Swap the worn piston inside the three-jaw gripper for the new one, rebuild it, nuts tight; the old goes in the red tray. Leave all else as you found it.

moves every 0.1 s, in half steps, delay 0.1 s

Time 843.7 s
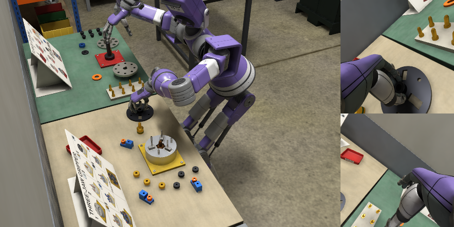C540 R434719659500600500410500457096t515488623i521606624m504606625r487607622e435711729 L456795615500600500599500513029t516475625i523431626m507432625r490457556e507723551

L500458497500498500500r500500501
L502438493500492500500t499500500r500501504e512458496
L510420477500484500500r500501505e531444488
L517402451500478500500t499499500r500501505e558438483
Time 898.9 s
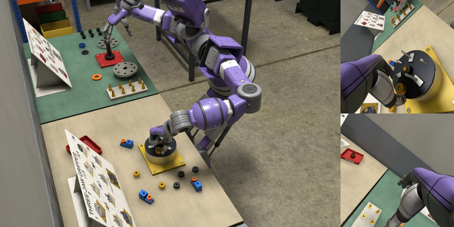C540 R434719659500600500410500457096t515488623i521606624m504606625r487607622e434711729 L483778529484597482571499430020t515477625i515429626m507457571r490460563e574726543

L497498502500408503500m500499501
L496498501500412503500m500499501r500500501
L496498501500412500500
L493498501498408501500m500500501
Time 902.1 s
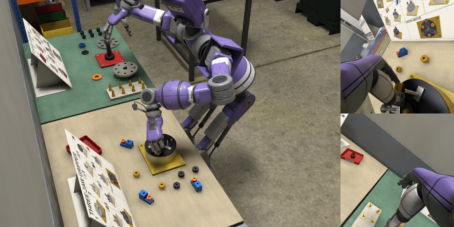C540 R434719659500600500410500457096t515488623i521606624m504606625r487607622e434711729 L482779529524597495519500598010t515471624i516435625m506456569r490460561e547715540

L504500505500616500500m500500497r500499497
L504500505500614500500
L504500505500608500500t503479493m500500497r500499498
L505502503502602499500
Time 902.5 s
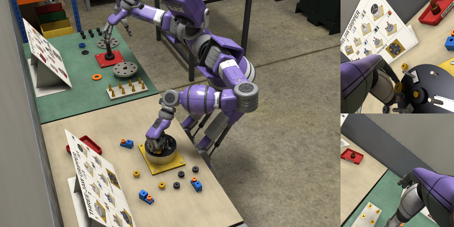C540 R434719659500600500410500457096t515488623i521606624m504606625r487607622e434711729 L482779529514597479584500554010t515471624i516435625m507456565r490458557e571725542

L506502501502594499500
L506502501503592500500m500499499r500499499
L504502499501590502500
L504502499500590500500
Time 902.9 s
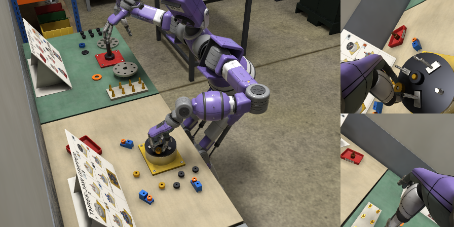C540 R434719659500600500410500457096t515488623i521606624m504606625r487607622e434711729 L483779529498597475599499488010t515471624i516435625m507456563r490457556e581729546

L504502499499594498500
L504502499502600499500
L503500498502606499500
L503500498500610500500
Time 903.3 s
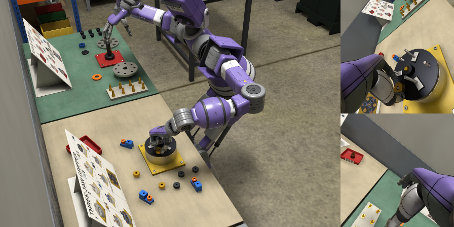C540 R434719659500600500410500457096t515488623i521606624m504606625r487607622e434711729 L483779529483597482571500429011t515471624i516435625m507455563r490457555e574726543

L502502496500618500500e386474478
L501500494500616500500
L499500496499616498500e374482498
L498502497499614498500
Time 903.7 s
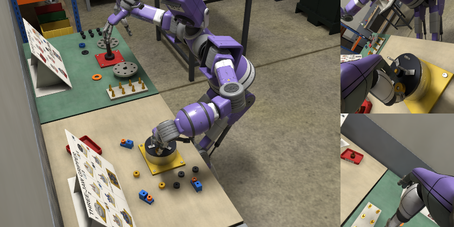C540 R434719659500600500410500457096t515488623i521606624m504606625r487607622e434711729 L483779528474597501498501400011t515471624i516435625m507455563r490457555e552722539

L498500497499596498500
L499500498499554498500
hold
hold
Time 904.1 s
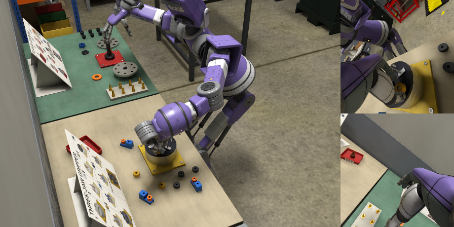C540 R433719659500600500410500457096t515488623i521606624m504606625r487607622e434711729 L482779528480597517439501420011t517471624i516436625m507455563r490457555e534721541

hold
L500498500499496498500t501488497i501512497
L500498500499492498500t500499500i500501500
Re500502500 L500496500498482501500t500501500i500499500e516492498
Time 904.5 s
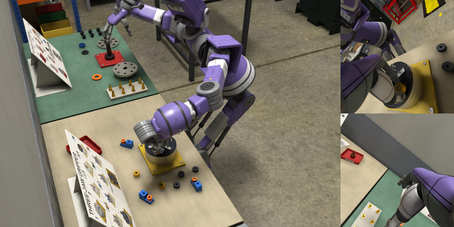C540 R434719659500600500410500457096t515488623i521606624m504606625r487607622e434711729 L483779528481597516439501420011t517471624i516436625m507455563r490457555e534721541

L501494502498466501500t500501500i500499500
L502494503500434500500t500502500i500499500
L501494504500404500500t500502500i500498500
L502498503500388500500t500504500i500496500e618510499
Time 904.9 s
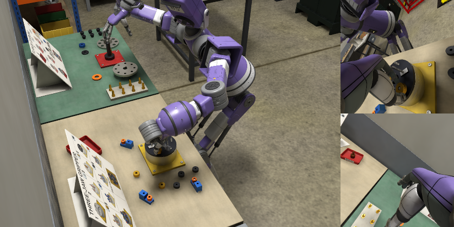C540 R434719659500600500410500457096t515488623i521606624m504606625r487607622e434711729 L482778529477597509461500408015t516474625i516433626m507455563r490457555e540720540

L502498506501384502500i500497500m500500501r500501501
L499500506501382502500m500501505r500502505
L499502506501386502500t499501500i499499500m500502507r500503506
L497498502500392503500t499500500m500501507r500502507
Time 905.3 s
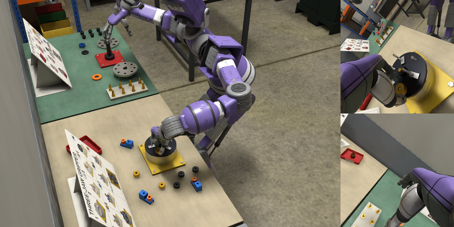C540 R434719659500600500410500457096t515488623i521606624m504606625r487607622e435711730 L483778529479597490540499408020t516477625i516430626m507456564r490458557e564723541

L497498502500400503500m500500506r500501506
L497498502498404501500m500499504e552522520
L497500502498408501500m500500502
L494498502500412503500m500500501
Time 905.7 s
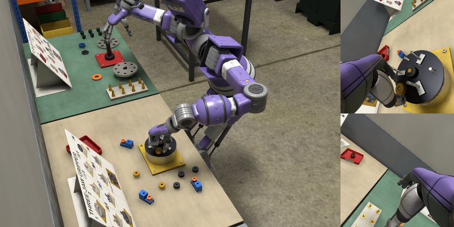C540 R434719659500600500410500457096t515488623i521606624m504606625r487607622e434711729 L483778529491597478591499459020t515478625i515429626m507457572r490460565e579728545

L496498501500410503500m500500501
L496498501498410501500
L494500499500402500500
Re502500499 L494502499500394500500e425470475
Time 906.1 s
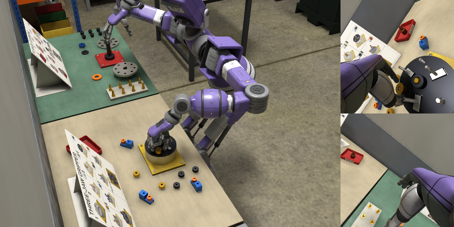C540 R434719659500600500410500457096t515488623i521606624m504606625r487607622e434711729 L483778529506597476598500521020t515478625i515429626m507457574r490460566e578728545

L495502497500388500500
Re500502500 L495498494497386500500e387456479
L498502494499382498500e378460487
L499496493498384497500
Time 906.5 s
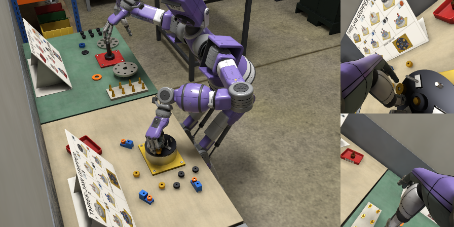C540 R434719659500600500410500457096t515488623i521606624m504606625r487607622e434711729 L482778529520597487555500583019t515477625i515429626m507457574r490460566e560722540

L501500494500384497500
L501502494500384497500e401488509
L502504496500384497500e408478516
L503506498500384497500e418478519
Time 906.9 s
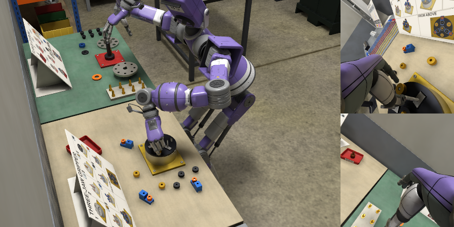C540 R434719659500600500410500457096t515488623i521606624m504606625r487607622e434711729 L482778528523597506478500597020t515477625i515429626m507457574r490460566e539717540

L502508499500408497500
L502504499500452497500
L500502500500486500500
L500500500
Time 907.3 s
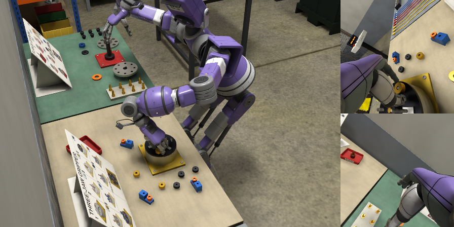C540 R434719659500600500410500457096t515488623i521606624m504606625r487607622e434711729 L482779528517597518425500566020t515477625i515429626m507457574r490460566e527715543

hold
L500500500500502500500t500494500i500506500
L500500500500504500500
L501500502500506500500i500507500
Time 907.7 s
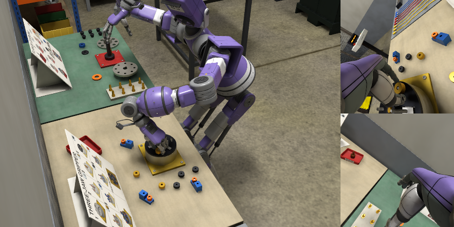C540 R434719659500600500410500457096t515488623i521606624m504606625r487607622e434711729 L482779528516597518425500566016t515475625i515432626m507457574r490460566e528715543

L501500502500508500500t500495500i500502500
L500500500500510500500t500492498i501510497
L500500500500516500500t501483495i503519494m500500497r500500497
L498500501500540500500t502476491i504526490e516490498
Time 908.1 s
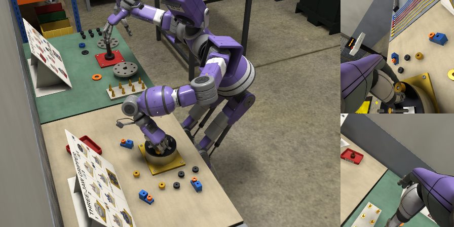C540 R434719659500600500410500457096t515488623i521606624m504606625r487607622e434711729 L482779528517597517429500571011t515472625i515434626m507457574r490460565e528715543

Re502496503 L497500502500576500500m500500497r500500497
L497500505500604500500t502476491m500500497r500500497
L498500507500616500500i505525491m500500497
L498500507501616502500m500500497r500500497
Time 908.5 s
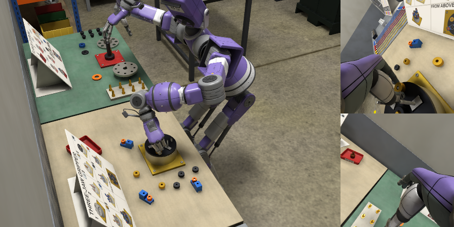C540 R434719659500600500410500457096t515488623i521606624m504606625r487607622e435711729 L482779529524597505478500598010t515470624i515435626m507456570r490460561e535714541

L499500506501616502500
L501500504501616502500m500500497r500499497
L502502506500616500500
L502502506502614499500t507476492m500500497r500499498
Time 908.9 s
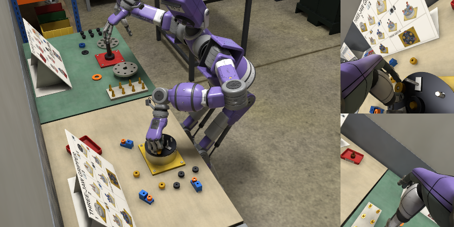C540 R434719659500600500410500457096t515488623i521606624m504606625r487607622e435711730 L482779529520597486557500582010t512471624i521436626m507456566r490459558e557719540

L504500505502610499500
L505502503503604500500t509475491i499524490m500499498r500499499
L507502505503596500500
L507502505502592499500
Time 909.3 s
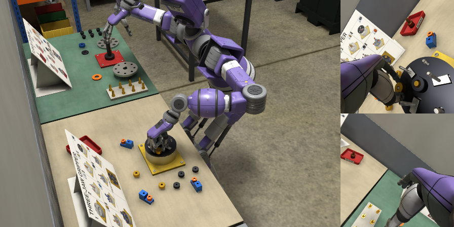C540 R434719659500600500410500457096t515488623i521606624m504606625r487607622e435711730 L482779529505597475598500519010t514471624i519436626m507456564r490458556e577728544

L505502503502588499500m500499499r500499499
L506502501503588498500
L506502501503590498500
L504502499503596498500
